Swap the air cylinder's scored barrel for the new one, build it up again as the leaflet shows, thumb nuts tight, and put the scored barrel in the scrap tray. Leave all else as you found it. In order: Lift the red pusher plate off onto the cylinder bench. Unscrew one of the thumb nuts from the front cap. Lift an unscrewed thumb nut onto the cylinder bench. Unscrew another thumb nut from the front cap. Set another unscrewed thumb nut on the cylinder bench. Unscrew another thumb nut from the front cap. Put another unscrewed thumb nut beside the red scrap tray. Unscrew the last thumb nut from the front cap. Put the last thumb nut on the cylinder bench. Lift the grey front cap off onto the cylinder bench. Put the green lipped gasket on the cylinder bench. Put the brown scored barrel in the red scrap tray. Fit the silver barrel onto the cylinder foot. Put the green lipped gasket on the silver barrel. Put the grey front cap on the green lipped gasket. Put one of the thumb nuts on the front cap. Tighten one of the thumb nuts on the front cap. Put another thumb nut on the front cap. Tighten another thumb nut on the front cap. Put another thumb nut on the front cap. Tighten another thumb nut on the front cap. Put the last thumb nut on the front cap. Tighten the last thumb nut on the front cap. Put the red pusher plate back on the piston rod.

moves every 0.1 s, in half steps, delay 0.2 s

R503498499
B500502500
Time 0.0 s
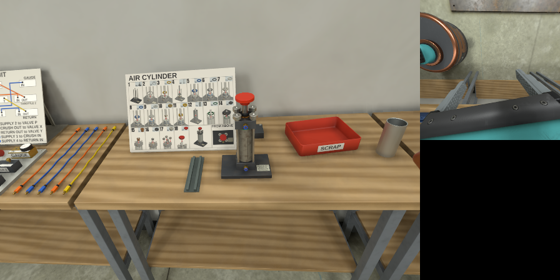C534 R576583276500600500401500483110

B502507500
B503514500
B505521500
B506529500
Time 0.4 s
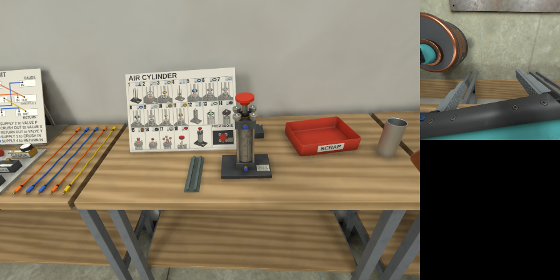C534 R573583277500600500401500483110

B508536501
B509542501
B511547500
R504496498 B512553500
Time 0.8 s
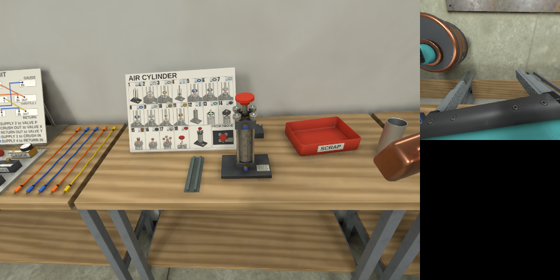C534 R558583277500600500401500483110

B513558501
B514562501
B515565501
B515569501
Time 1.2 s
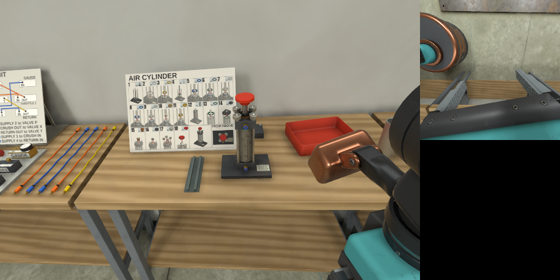C534 R534583278500600500401500483110

B515571501
B516573500
B517573500
B516574501
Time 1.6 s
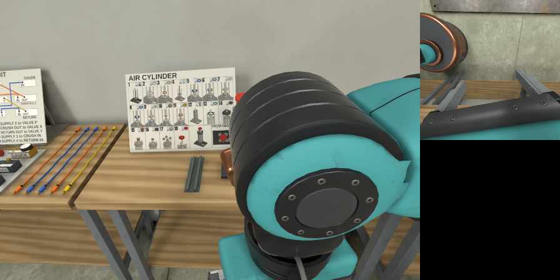C534 R504583279500600500401500483110

B516573501
B516571501
B516569501
B515567501
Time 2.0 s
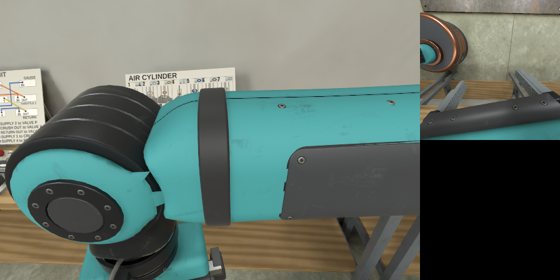C534 R473583280500600500402500483110

B514563500
B513558500
B512554500
B511549501
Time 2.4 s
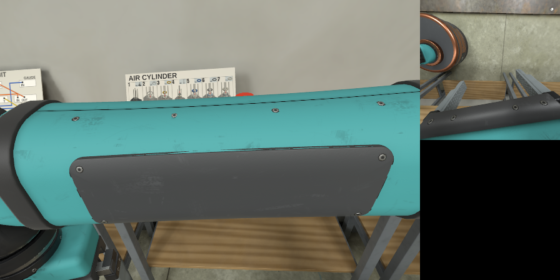C534 R446583282500600500402500483110

B509543501
B508536501
B506530500
B505523500
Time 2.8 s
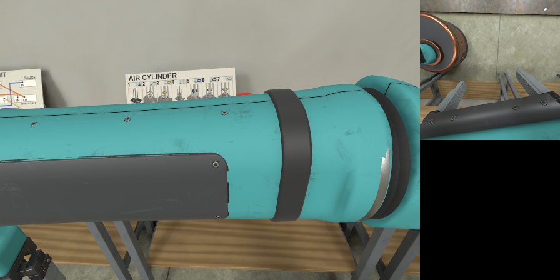C534 R427583282500600500402500482110

B503516500
B502508500
hold
hold
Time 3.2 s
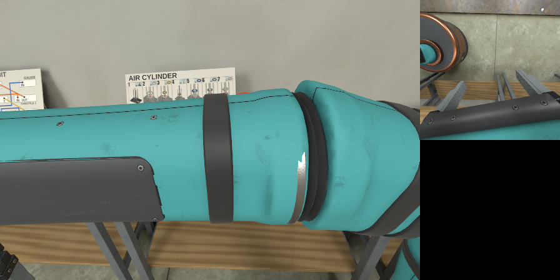C534 R419583282500600500402500482110

hold
hold
R518494517
R538488539500502500500
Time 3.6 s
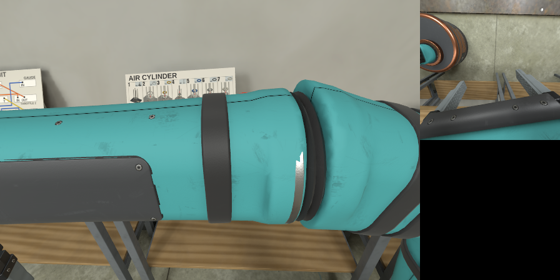C534 R419583282500600500402500482110

R561482569500504500500
R578476588500506500460
R588476603500508500500
R593474609502508501500
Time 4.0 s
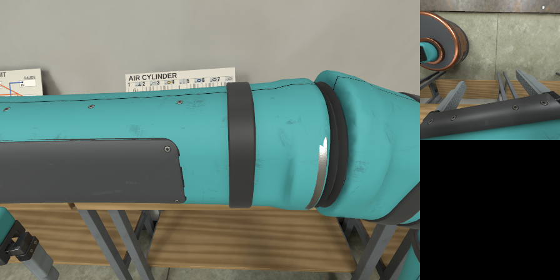C534 R427581291500600500401500484104

R597474611502508501500
R599472612
R599472612501506498500
R598474614501508498500
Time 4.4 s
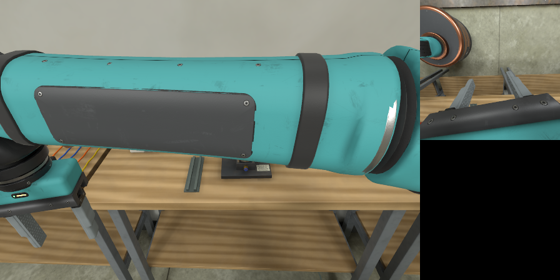C534 R442577309499600499401499488070

R598472614503508499500
R599474615503508499500
R600472613503508499500
R600474613
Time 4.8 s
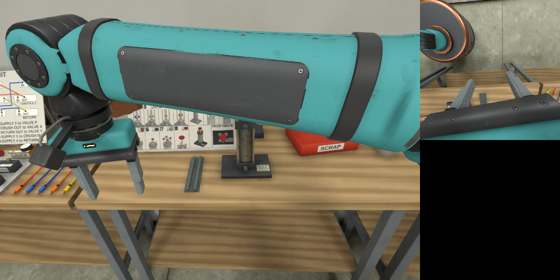C534 R457573327500600499400500492070

R598474614503508499500
R599472615
R599472615503508499500
R599472615501508498500
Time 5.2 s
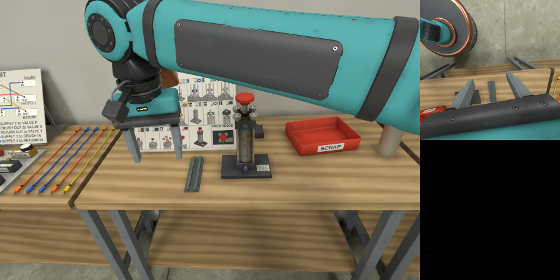C534 R472569346499600499400499496070

R598474614501508498500
R598474614501508498500
R598474614
R599474615503506499500
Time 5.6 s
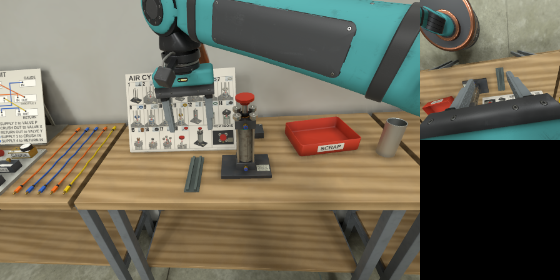C534 R488566364499600499400499500070

R598474616503506499500
R597472615503508499500
R596474613501508498500
R592476608501508498500
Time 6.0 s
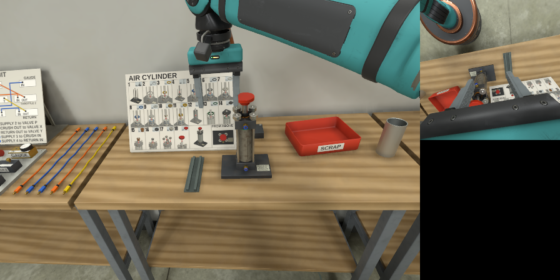C534 R503562382499600499400499504070

R579480591
R563482570502504497500
R540488542
R520492521
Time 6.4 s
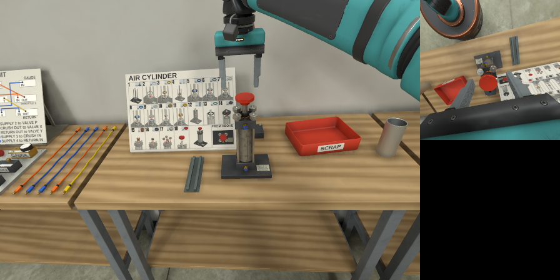C534 R516558398499600499400499508070

hold
hold
hold
hold
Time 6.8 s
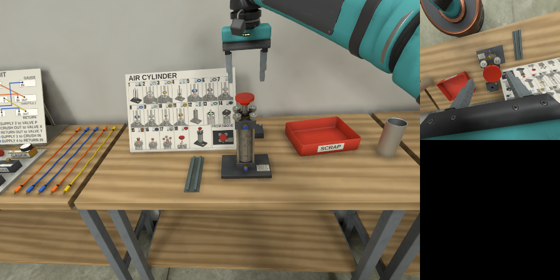C534 R519558401501600500400501508070

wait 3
R502496497
hold
hold
R501516503501500503500
R499538509
R497558512
R496566514
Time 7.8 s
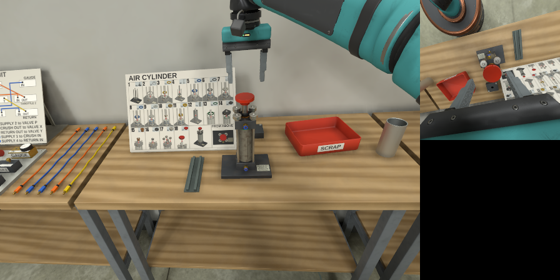C534 R519560401500600500400500508070

R498562511
R499552506
R502534501
hold
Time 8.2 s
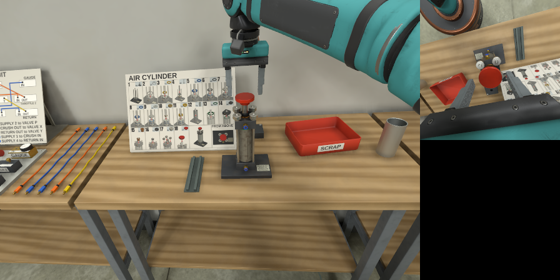C534 R518570403500600500400500508070

hold
R501500498500500500460
R501498498500500500460
R501498498500500500460
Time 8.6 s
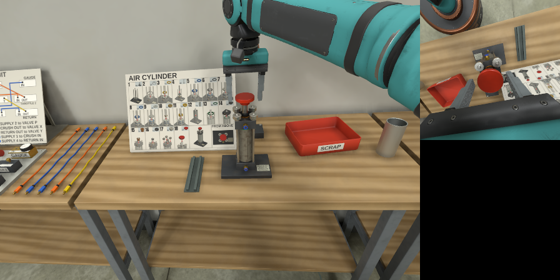C534 R518572403499600500400499508055

R501498498500500500490
R501498498500500500490
R501498498500500500490
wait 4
R501482498
R501466498
R501448498
R502438497
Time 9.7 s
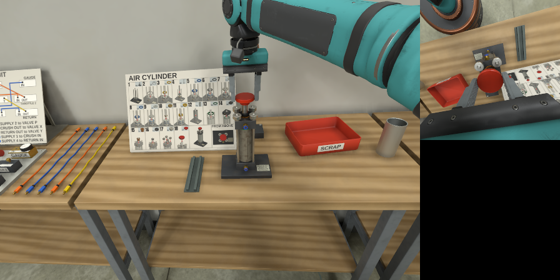C534 R518572403500600500400500508053

R502432497
R501432498
R501432498
R501434498
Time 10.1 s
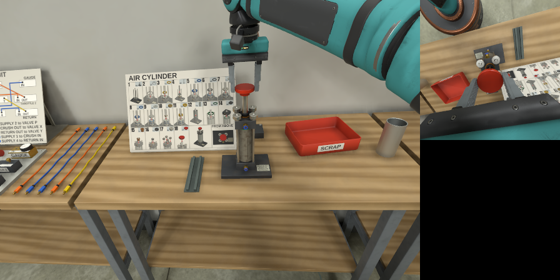C534 R518563403500600500400500508053

R501438498
R502444497
hold
hold
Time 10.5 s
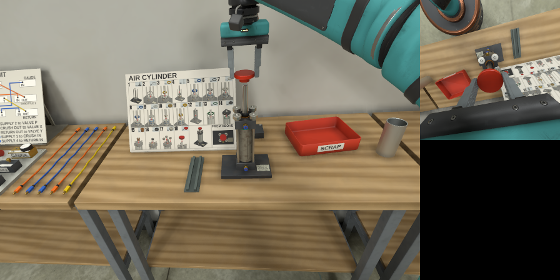C534 R518553403499600500400499508053

hold
hold
R483512497
R461530495
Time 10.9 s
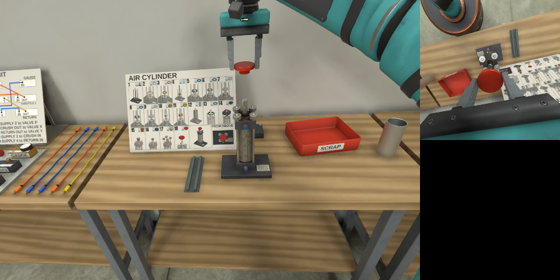C534 R518550403500600500400500508053

R430552493
R407570489
R392580487
R385586485
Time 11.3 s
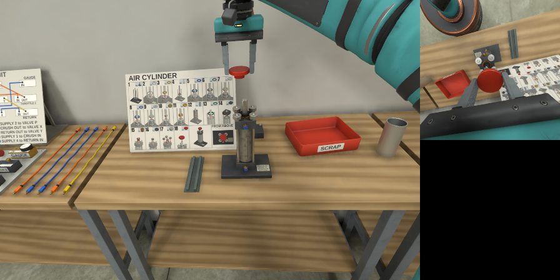C534 R511556403500600500400500508053

R384586487
R382588488
R382588488
R382590488
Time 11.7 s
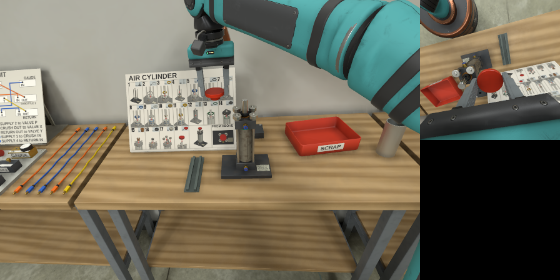C534 R493570401500600500400500508053

R384588487
R384590487
R384588487
R383590489
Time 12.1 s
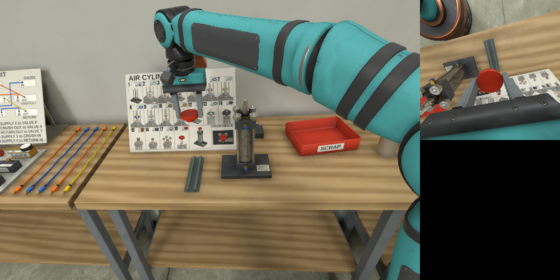C534 R474584400500600500400500508053

R384590487
R386592488
R386590488
R386590488
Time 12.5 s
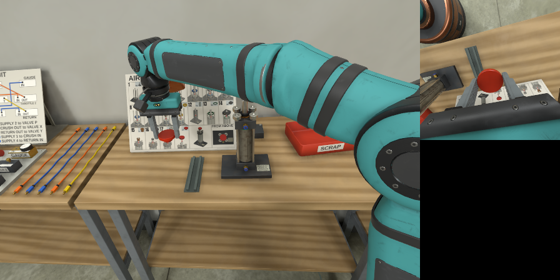C534 R455599398500600500400500508053

R386590488
R391590489
R404580489
R423570492
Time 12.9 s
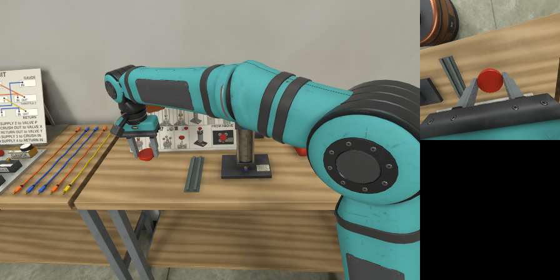C534 R436614397500600500400500508053

R452560495
R476552497
R492546498
R499536497502500501517
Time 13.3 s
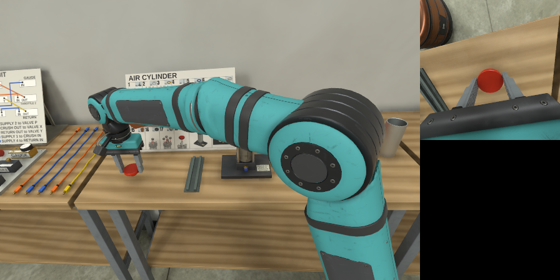C534 R424626396500600500400500508053

R501522498
hold
hold
hold
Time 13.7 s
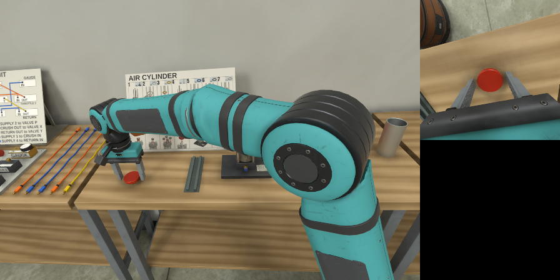C534 R423632396500600500400500508070

hold
R501474498
R503448499500502500500
R505414499500510500500
R512390500500522500500
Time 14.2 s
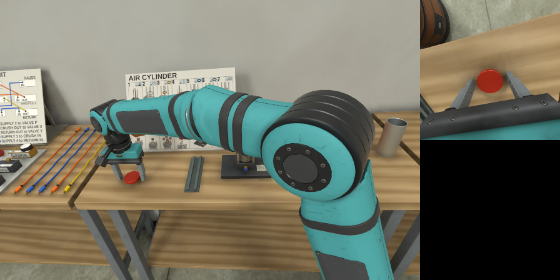C534 R423631396500600500400500508070

R525374501500532500500
R539368505500542500461
R559372507500546500500
R577380508500548500500
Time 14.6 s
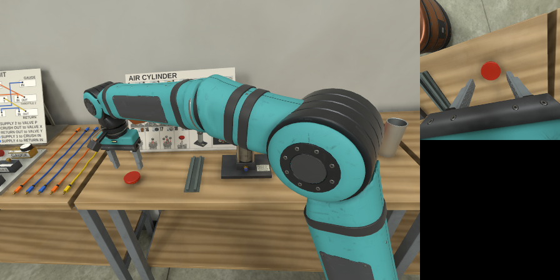C534 R425614396500600501402499520066

R594392509500548500500
R605402511500548500500
R616414513500548500500
R622424514498548499500
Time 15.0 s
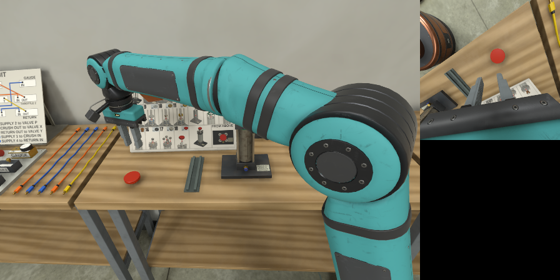C534 R437596398499600501411499545031

R628432515498548499500
R631440515498548499500
R633446514501548498500
R637452516501548498500
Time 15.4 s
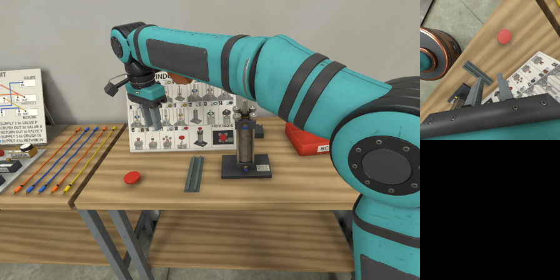C534 R456584400499600500426499568031

R640458515501548498500
R640464515500548500500
R641468516500548500500
R641472516501548498500
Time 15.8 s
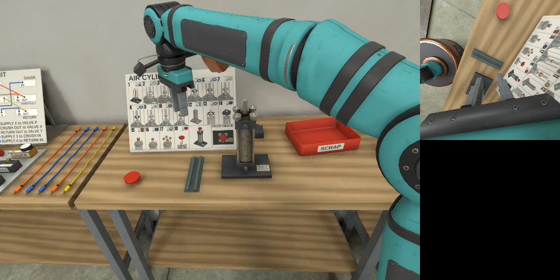C534 R478577403499600500447499585031

R643476517499548497500
R641478516499548497500
R640482515499546497500
R632486516501544498500
